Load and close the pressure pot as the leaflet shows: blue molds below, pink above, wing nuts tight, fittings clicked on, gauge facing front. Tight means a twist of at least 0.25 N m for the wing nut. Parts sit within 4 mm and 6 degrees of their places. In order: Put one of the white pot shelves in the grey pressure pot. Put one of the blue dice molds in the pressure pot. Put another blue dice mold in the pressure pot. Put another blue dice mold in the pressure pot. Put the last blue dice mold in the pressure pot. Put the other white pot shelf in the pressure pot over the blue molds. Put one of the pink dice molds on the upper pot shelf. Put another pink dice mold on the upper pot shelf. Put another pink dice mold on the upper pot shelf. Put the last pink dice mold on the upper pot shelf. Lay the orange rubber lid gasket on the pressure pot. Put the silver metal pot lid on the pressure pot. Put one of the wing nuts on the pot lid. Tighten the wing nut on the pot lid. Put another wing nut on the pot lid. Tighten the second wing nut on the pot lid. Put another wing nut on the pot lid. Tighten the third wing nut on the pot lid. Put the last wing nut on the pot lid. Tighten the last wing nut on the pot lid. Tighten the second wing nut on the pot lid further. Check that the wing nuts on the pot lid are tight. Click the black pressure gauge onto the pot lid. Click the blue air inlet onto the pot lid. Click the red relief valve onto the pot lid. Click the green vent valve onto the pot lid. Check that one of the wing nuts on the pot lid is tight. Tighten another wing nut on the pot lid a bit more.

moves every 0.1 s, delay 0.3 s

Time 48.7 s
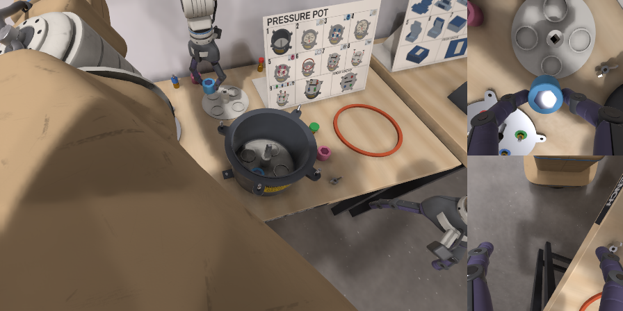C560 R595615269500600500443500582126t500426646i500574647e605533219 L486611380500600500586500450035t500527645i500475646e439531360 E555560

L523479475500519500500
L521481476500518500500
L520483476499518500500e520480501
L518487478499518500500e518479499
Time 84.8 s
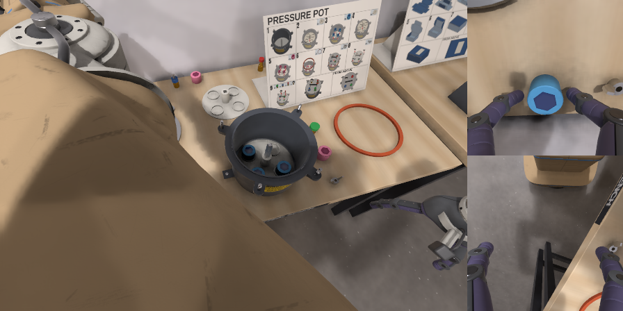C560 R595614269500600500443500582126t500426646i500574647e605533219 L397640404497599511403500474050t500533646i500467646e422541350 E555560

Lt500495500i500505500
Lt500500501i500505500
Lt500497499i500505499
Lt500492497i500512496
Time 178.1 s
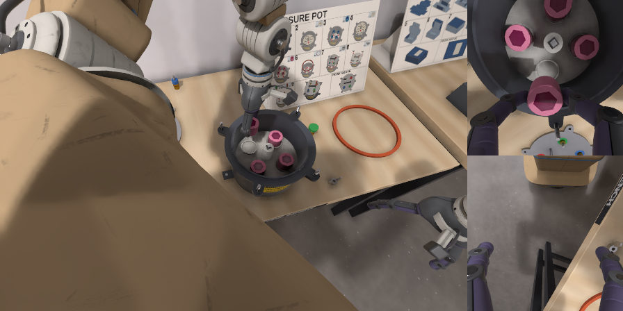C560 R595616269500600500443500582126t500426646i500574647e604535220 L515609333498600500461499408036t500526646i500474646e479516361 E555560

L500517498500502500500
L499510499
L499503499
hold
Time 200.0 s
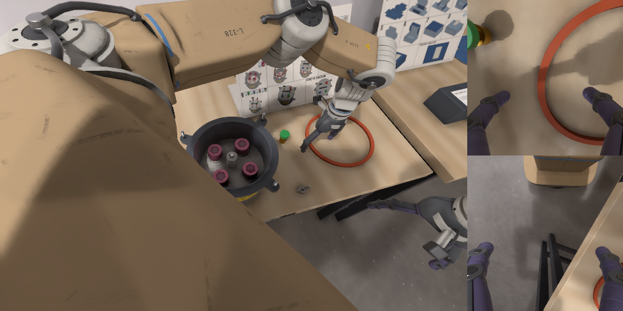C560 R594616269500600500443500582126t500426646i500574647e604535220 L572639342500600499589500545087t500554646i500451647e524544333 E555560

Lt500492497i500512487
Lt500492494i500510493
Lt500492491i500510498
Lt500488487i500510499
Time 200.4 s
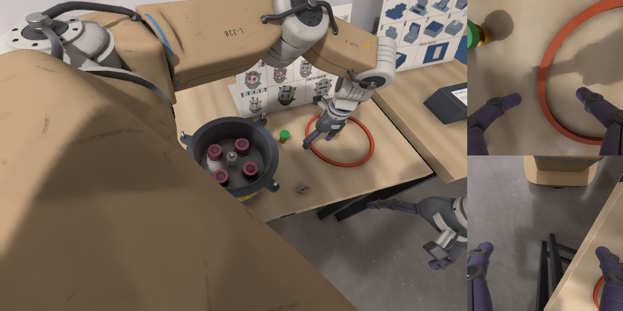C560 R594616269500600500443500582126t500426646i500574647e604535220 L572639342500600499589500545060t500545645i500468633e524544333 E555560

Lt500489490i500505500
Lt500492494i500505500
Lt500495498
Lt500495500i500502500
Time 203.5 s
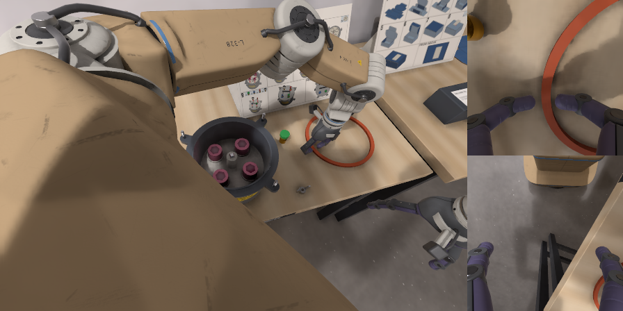C560 R594616269500600500443500582126t500426646i500574647e604535220 L571647340500600499589500545022t500519630i500481631e524549332 E555560

hold
hold
Lt500495501i500504501
hold
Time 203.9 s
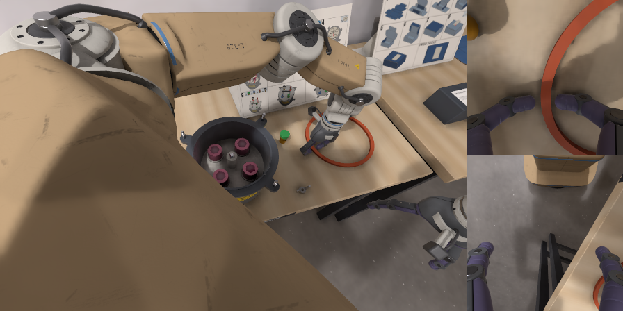C560 R594616269500600500443500582126t500426646i500574647e604535220 L572649341501600500589499545021t500519630i500481630e524551332 E555560

hold
Lt500497500i500505500
Li500505500
Lt500497500i500505500
Lt500497500i500504500
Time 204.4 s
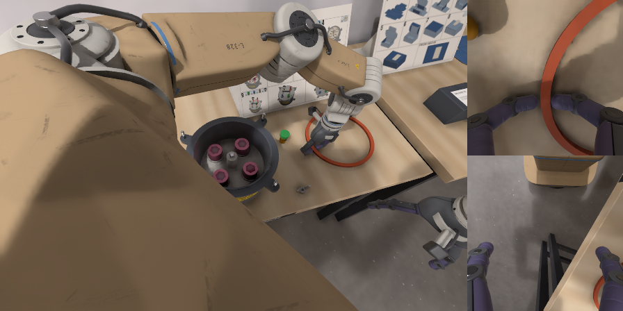C560 R594616269500600500443500582126t500426646i500574647e604535220 L572649341501600500589499545014t500515630i500485630e524551332 E555560

L498498499t500500499i500502499
L498495499t500496497i500508495
L498493499t500492494i500514491
L497491499t500490494i500515490
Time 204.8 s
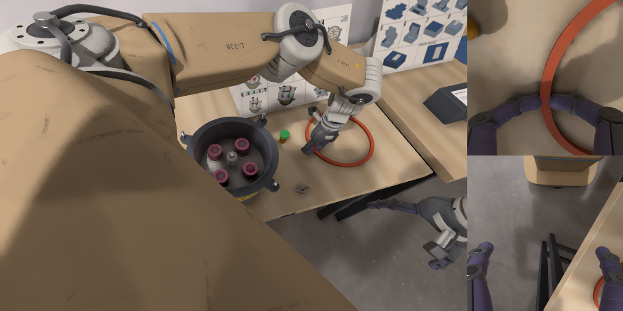C560 R594616269500600500443500582126t500426646i500574647e604535220 L572648341501600500589499545007t500513630i500489630e524551331 E555560

L497491498t500490494i500516491
L498491498
L499490499
L499490500t500490494i500516490
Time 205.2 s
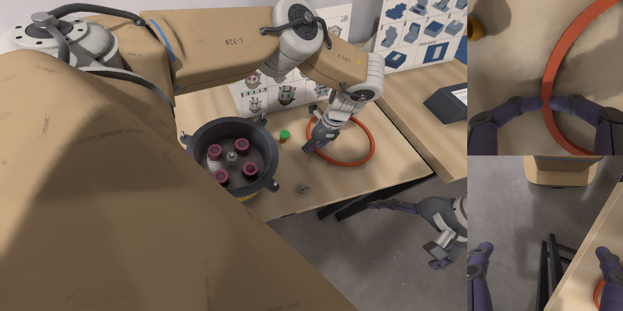C560 R594616269500600500443500582126t500426646i500574647e604535220 L571646340501600500589499545005t500512629i500490629e524548333 E555560

L498492499
hold
hold
hold
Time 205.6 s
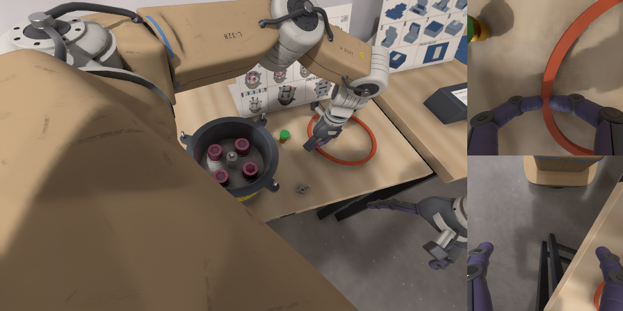C560 R594616269500600500443500582126t500426646i500574647e604535220 L572643341501600500589499545005t500512629i500490630e523546334 E555560

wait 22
R499495499 L499495499
R499490499e499491501 L499489499e502495495
R499484499e498484501 L499483499e502489494
R499479499e498479501 L498478499e502483495
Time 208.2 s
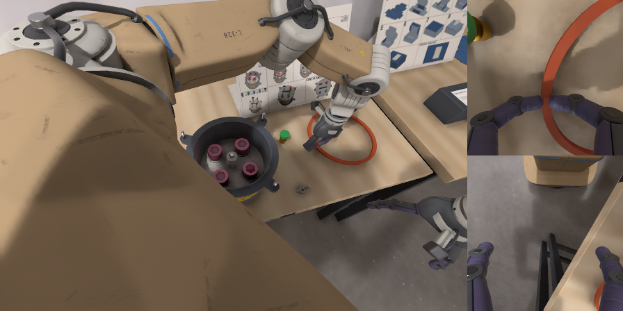C560 R594616269500600500443500582126t500426646i500574647e604534220 L572642341501600500589499545005t500512629i500490630e523546334 E555560

R499475498e498477501 L497474499e501480497
R499471498e499475501 L498470499e501477498
R499473499e499477501 L498473499e502478496
R499475499e498477501 L498475499e502479496
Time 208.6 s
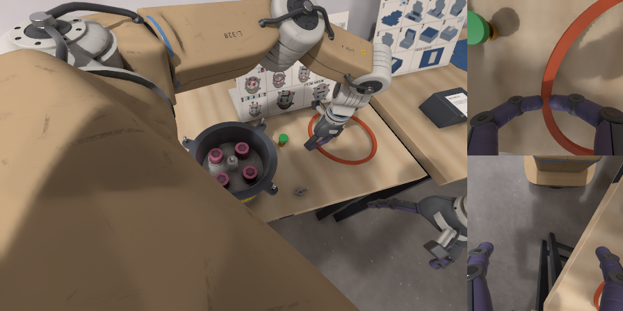C560 R595615269500600500443500582126t500426646i500574647e604534220 L572642341501600500589499545005t500512629i500490630e524546334 E555560

R499477499e498478501 L498477498e502481495
R499476499e499478501 L498476498e502480496
R499476498e499479501 L498476498e502480496
R499475498e499477501 L498474499e502479496
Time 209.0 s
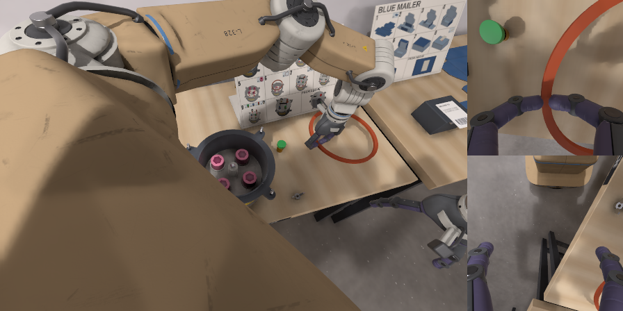C560 R595614269500600500443500582126t500426646i500574647e604533220 L572641341501600500589499545005t500512629i500490630e524546334 E555560

R499477498e499478501 L498476499e503480495
R499476499e498478502 L498475499e502479495
R499477499e498478502 L498476498e502480496
R499477499e499478502 L498476499e502480496
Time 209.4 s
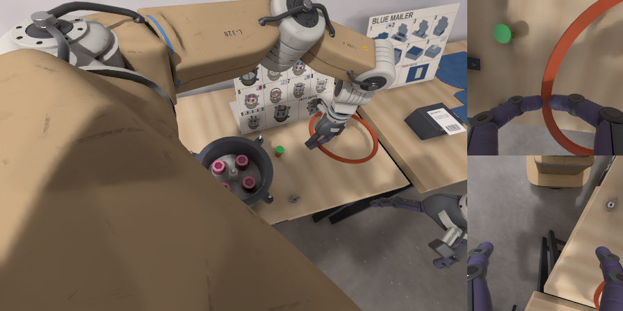C560 R595614269500600500443500582126t500426646i500574647e604533220 L573641341501600500589499545005t500512629i500490630e524547334 E555560

R499478498e499479501 L498478499e503481495
R499481498e499481501 L498481498e503483493
R499488498e499487502 L498487498e503490494
R499494499 L498492499
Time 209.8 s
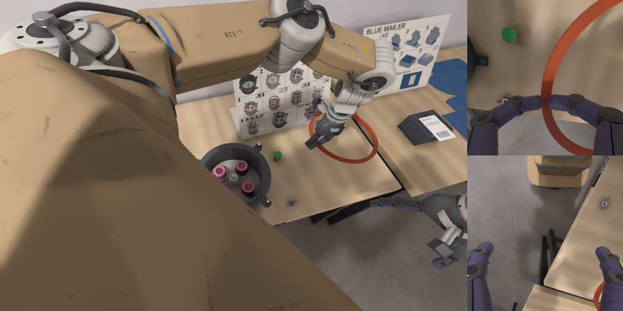C560 R595615270500600500443500582126t500426646i500574647e604534220 L573641341501600500589499545005t500512629i500490630e524547333 E555560

hold
hold
hold
hold
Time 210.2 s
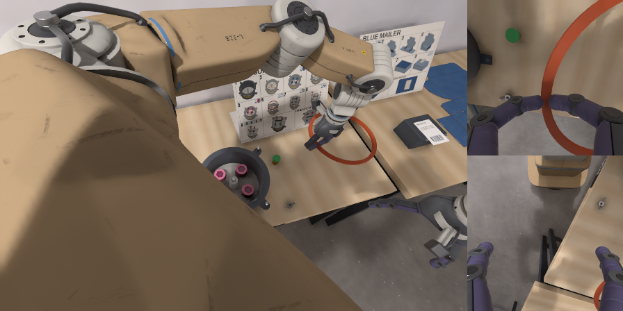C560 R595616270500600500443500582126t500426646i500574647e604534220 L573643341501600500589500545005t500512629i500490630e524548333 E555560

L495497498500501499500t500490495i500517489
L493495499500503499500
L490494499500505499500
L488493499500506499500
L486491499500507498500
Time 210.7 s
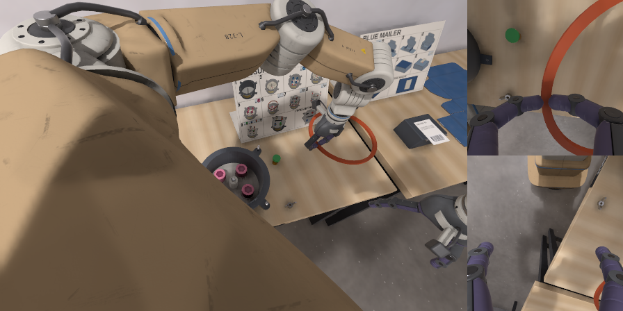C560 R595616270500600500443500582126t500426646i500574647e604534220 L572642341501600500590499544005t500512630i500490630e522547336 E555560

L485490500500508498500
L484491499500509498500
L484492498500509498500t500488492i500515491
L483493499500510499500t500488492i500510496
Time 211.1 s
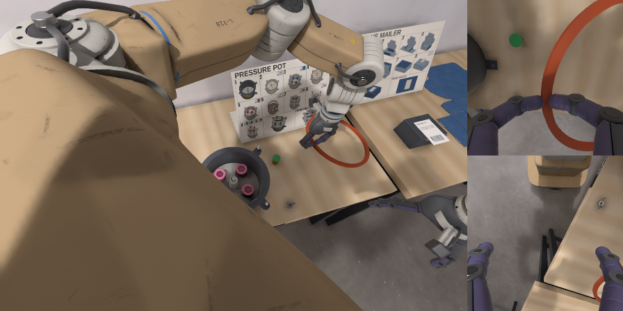C560 R595616270500600500443500582126t500426646i500574647e604534220 L567639342503600500594497535006t500513631i500491630e516544344 E555560

L483495500500511500500
L482497500500512500500i500511495
L482498500500512500500t500489493i500512494
L481498500500512501500t500488492
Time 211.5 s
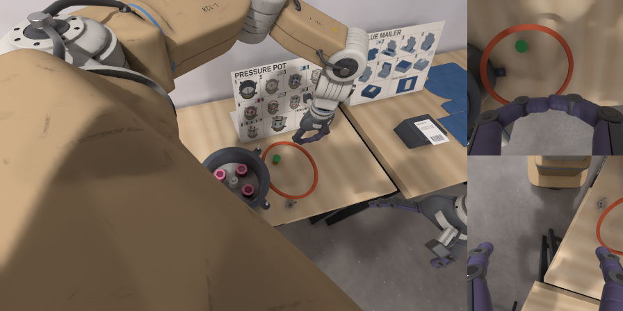C560 R595616270500600500443500582126t500426646i500574647e604534220 L561637342506600500598494521000t500509630i500497626e509542350 E555560

L481498500500512501500i500513493
L481499500500512501500
L480499500500512500500
L481499499500512500500
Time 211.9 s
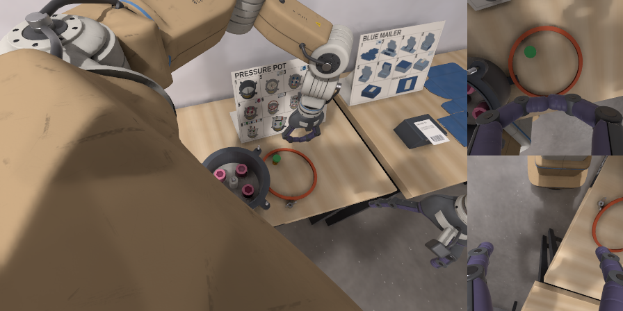C560 R595616270500600500443500582126t500426646i500574647e604534220 L554637342506600499600494505000t500509630i500497627e504541353 E555560

L481499499500512501500
L481499499500512501500
L482499500500512500500
L482499500500512500500
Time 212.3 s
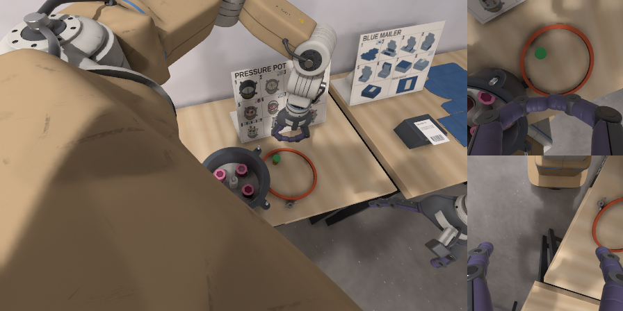C560 R596616270500600500443500582126t500426646i500574647e604534220 L545637343505600498599495484000t500509630i500497627e497539358 E555560

L481499499500512500500
L482498499500513500500
L483498499500513500500
L483499499500512501500
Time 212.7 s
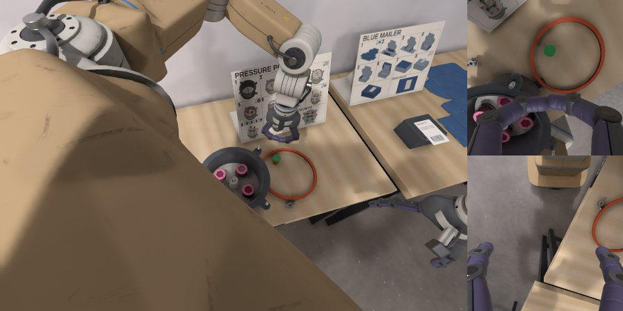C560 R596616270500600500443500582126t500426646i500574647e604534220 L538637343505600497595495469000t500509630i500497627e492539360 E555560

L482499500500512501500
L481498500500512500500
L481498499500512500500
L481498499500512500500
